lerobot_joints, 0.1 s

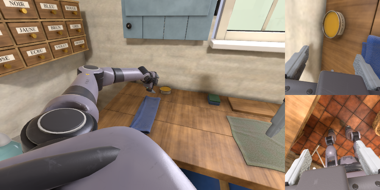R joints 122 -6 -93 66 -58 97 -106, 397 69 312, 0 0 -100, 0 -100 0, 94. L joints 75 79 -89 62 71 -29 -56, 522 730 108, 65 41 -63, -50 -40 -77, 94. Torso joints 403. Camera 99 80 491, 39 76 -52, 89 -45 0
{"right_j1.pos": 121.7, "right_j2.pos": -6.2, "right_j3.pos": -93.0, "right_j4.pos": 66.3, "right_j5.pos": -58.4, "right_j6.pos": 96.7, "right_j7.pos": -106.4, "right_grip.pos": 100, "left_j1.pos": 74.9, "left_j2.pos": 78.9, "left_j3.pos": -88.5, "left_j4.pos": 61.5, "left_j5.pos": 70.6, "left_j6.pos": -29.2, "left_j7.pos": -56.0, "left_grip.pos": 100, "t1.pos": 403.3}

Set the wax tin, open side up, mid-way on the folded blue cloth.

{"right_j1.pos": 121.7, "right_j2.pos": -6.2, "right_j3.pos": -93.0, "right_j4.pos": 66.3, "right_j5.pos": -58.4, "right_j6.pos": 96.7, "right_j7.pos": -106.4, "right_grip.pos": 100, "left_j1.pos": 73.8, "left_j2.pos": 77.9, "left_j3.pos": -89.9, "left_j4.pos": 62.9, "left_j5.pos": 57.5, "left_j6.pos": -26.3, "left_j7.pos": -59.2, "left_grip.pos": 100, "t1.pos": 403.3}
